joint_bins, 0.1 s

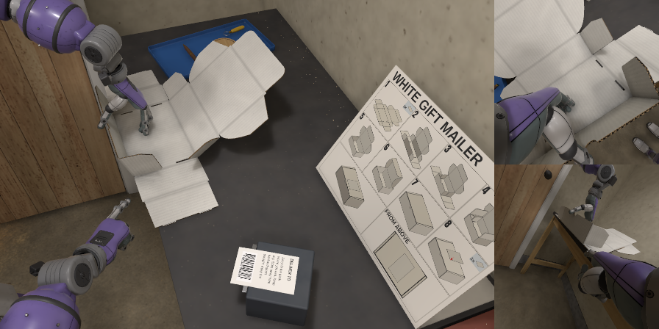R joints 6 38 -42 119 -4 -28 23, 308 -44 764, 26 20 -94, 73 60 33, 0, tips 25 84 87, 27 143 97, 5 40 64, -10 38 59. L joints 101 51 -104 99 77 -63 42, 443 204 865, -50 6 -86, -84 18 51, 96, tips 15 3 124, 21 -111 122, 4 -104 125, -12 -109 121. Torso joints 469. Base. Camera 242 -648 1615, 38 56 -74, 82 -57 0

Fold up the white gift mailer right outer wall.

133 126 128 124 130 128 128 0 128 128 128 128 128 128 128 128 128 128 128 128 128 128 128 128 127 128 129 255 128 128 128 128 128 128 128 128 128 128 128 128 128 128 128 128
